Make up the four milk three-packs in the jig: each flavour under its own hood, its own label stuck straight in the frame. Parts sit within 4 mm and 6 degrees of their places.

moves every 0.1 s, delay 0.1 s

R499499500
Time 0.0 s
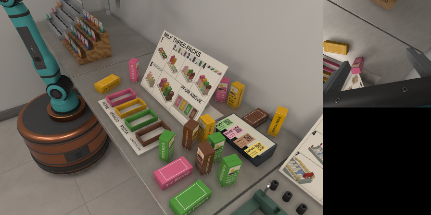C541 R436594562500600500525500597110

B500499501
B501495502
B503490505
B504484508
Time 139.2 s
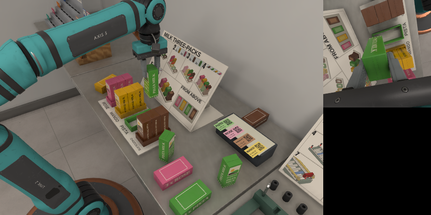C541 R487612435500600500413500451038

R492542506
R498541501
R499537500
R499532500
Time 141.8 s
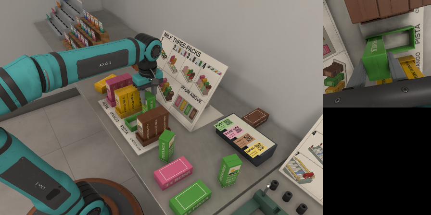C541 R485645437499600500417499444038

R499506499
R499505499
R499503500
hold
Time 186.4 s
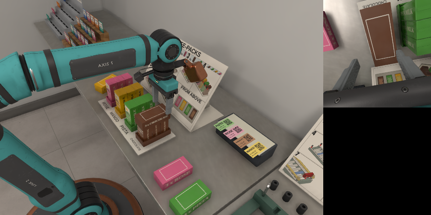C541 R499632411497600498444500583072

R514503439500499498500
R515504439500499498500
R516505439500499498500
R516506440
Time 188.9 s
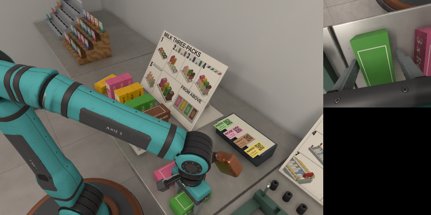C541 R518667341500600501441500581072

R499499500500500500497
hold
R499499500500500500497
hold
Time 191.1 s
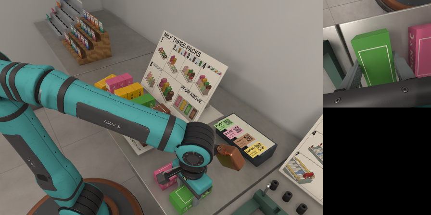C541 R518658342500600500441500581055

R488455524
R481460537
R475466548500501500500
R474470552
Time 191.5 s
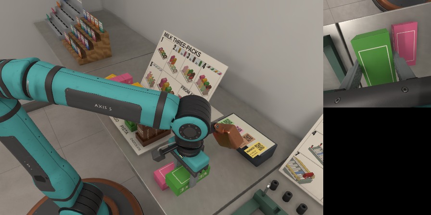C541 R514643350500600500441500581055

R474473552
R475475552
R475477552501501500500
R474479554
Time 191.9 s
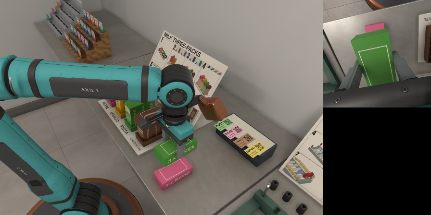C541 R506634368500600499442501581055

R474483555
R473486556
R473491556501501500500
R472494556
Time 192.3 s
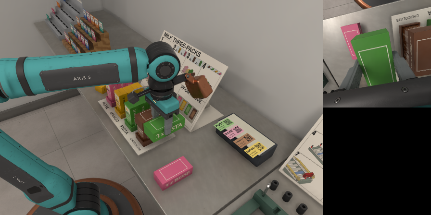C541 R497629386500600499443501582055

R472496557
R471496558
R471497557
R471497554
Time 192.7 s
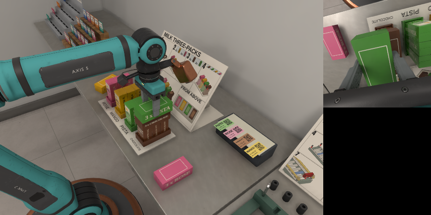C541 R488627405501600499443501582055

R473497549
R475497545
R478499540
R481502535
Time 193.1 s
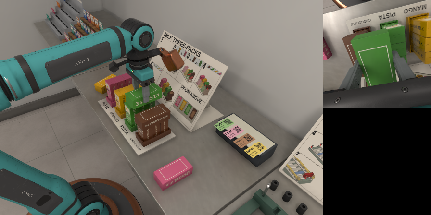C541 R479626421501600499443501582055

R486509525501501501500
R490515517
R494518508
R496516504501500500500
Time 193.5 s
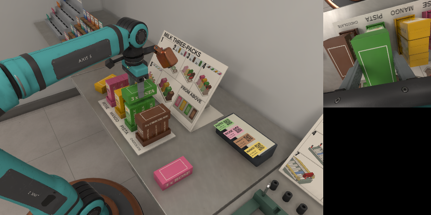C541 R474629430500600500444500583055

R498510501
hold
hold
hold
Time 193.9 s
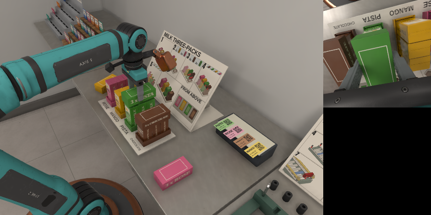C541 R474633430500600501444500583055

hold
R500501499
R501504499
R501506499
R500506499
R500506499
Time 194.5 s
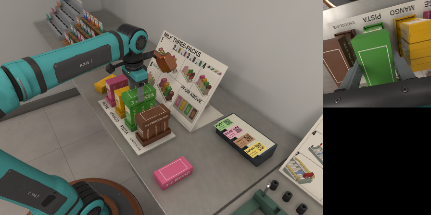C541 R474634430500600500444500583055

R499506499
R500506500
R499506500
R500507499
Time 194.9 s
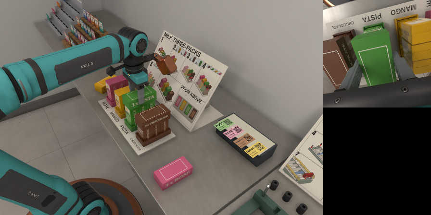C541 R474636430500600501444500583055

R499507499
R499506499
R499506500
R500506500
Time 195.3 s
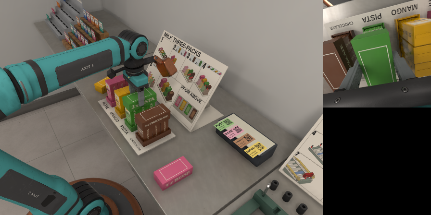C541 R474639430500600501444500583055

R500506500
R500506499
R499506499
R499507499
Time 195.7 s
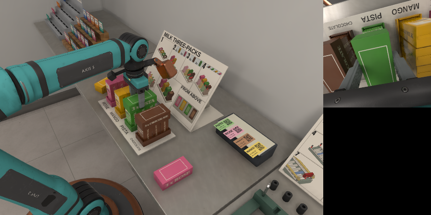C541 R474641430500600501444500583055

R499507499
R499507500
R500505500
R500503500
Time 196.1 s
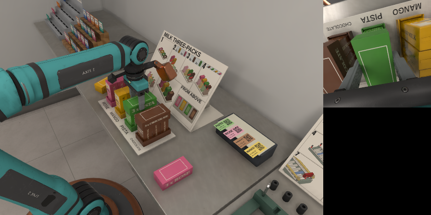C541 R474644430500600501444500583055

R499499500
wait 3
R500499499
hold
hold
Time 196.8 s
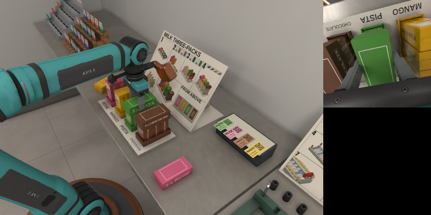C541 R474644430500600501444500583055

R499500500
hold
R499501500
R499502500
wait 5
R499499500
hold
hold
hold
R500499499500500500517
hold
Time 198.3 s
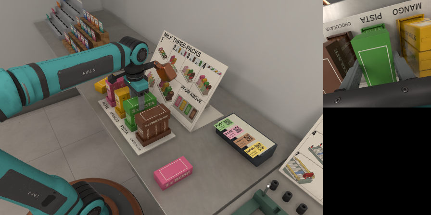C541 R474644430500600501444500583055

hold
R499499500
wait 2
R499497500
R499491500
R499483500
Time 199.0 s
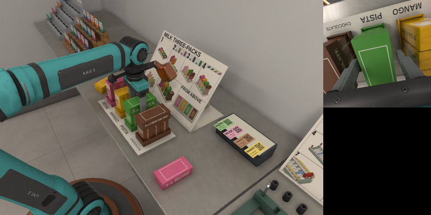C541 R474644430500600500444500583072

R500472500
R497467503
R489469515500498500500
R479477528500497500500
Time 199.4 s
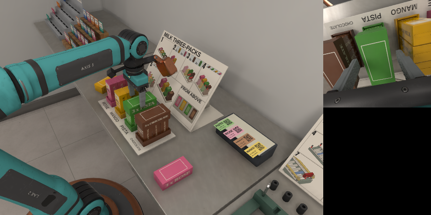C541 R474637431500600501444500583072

R471488541500495500500
R466496548500494500500
R464500553500494501500
R463502554500494501500
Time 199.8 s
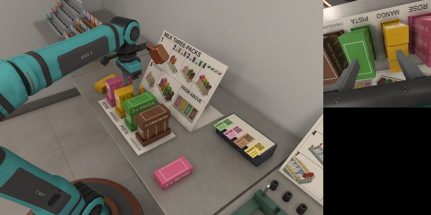C541 R466631442501600500440500580072

R462503554500494501500
R462504552500494501500
R463503551501494501500
R464501551501494501500
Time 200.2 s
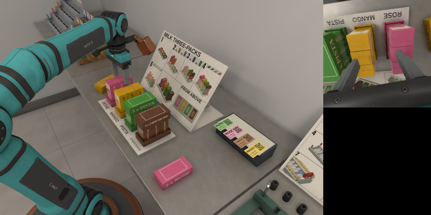C541 R454632460501600500434501575072

R464500551501494501500
R464501552500494501500
R463502552500494501500
R464506551500494500500
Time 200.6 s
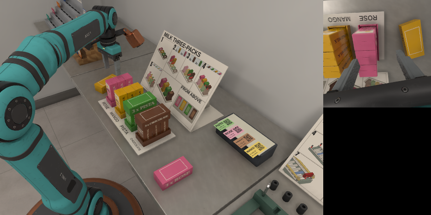C541 R442632477500600500429500571072

R466515548501494500500
R471526541501494500500
R479539530501495501500
R486546518
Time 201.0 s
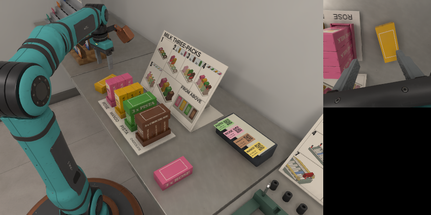C541 R431636494501600500424501565072

R493549509500498501500
R496546504
R498540502
R498534501501499500500
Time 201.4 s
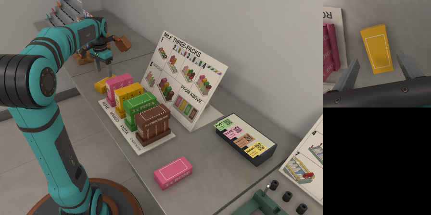C541 R427652499500600499422501563072

R499529499
R499525499
R500520500
R499514500
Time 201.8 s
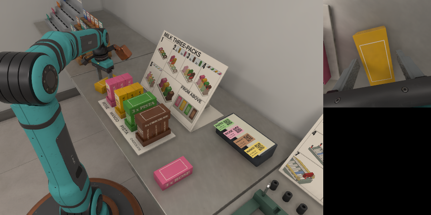C541 R427663499500600500421500562072

hold
R499502499
hold
hold
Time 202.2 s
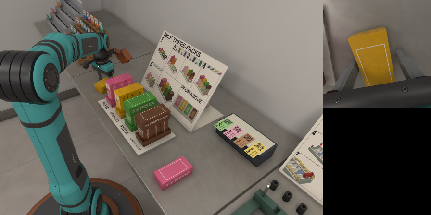C541 R427667500500600500422500562072

hold
hold
R501499498
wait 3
R500498499500500500497
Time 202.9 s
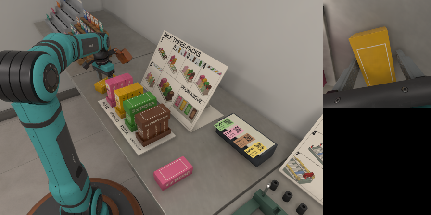C541 R427667499500600500422500562072

hold
R500498498500500500497
hold
R499499498500500500497
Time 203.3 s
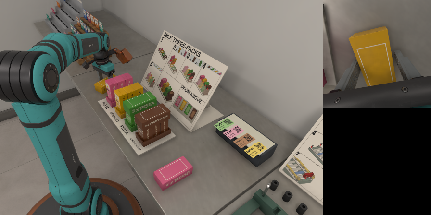C541 R427667499500600500422500562066

hold
R499499499500500500497
R500499499
R500499499500500500497
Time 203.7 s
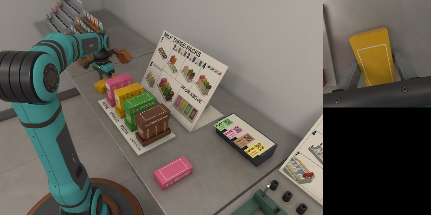C541 R427667499500600500422500562060

hold
R500499499500500500497
hold
R500498499501500500497
